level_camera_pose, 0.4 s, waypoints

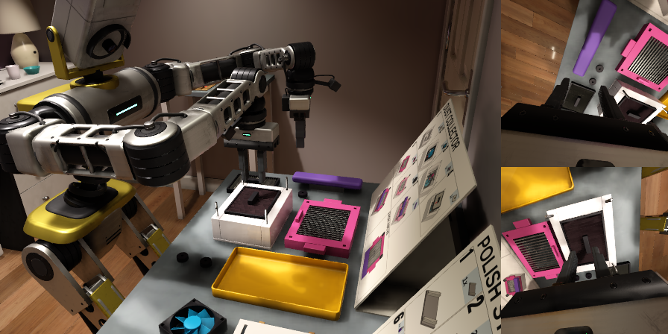R -16 420 847, 0 100 0, -94 0 35, 28. L 107 405 1020, 0 100 0, -15 0 -99, 55. Base. Camera 1351, -2 43 90, 100 6 0
R496605462500600500406500535028 L527601505500600500485500401055 B500500500

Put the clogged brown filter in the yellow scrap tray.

R495613463500600500406500535028 L523601508501600500465500406055
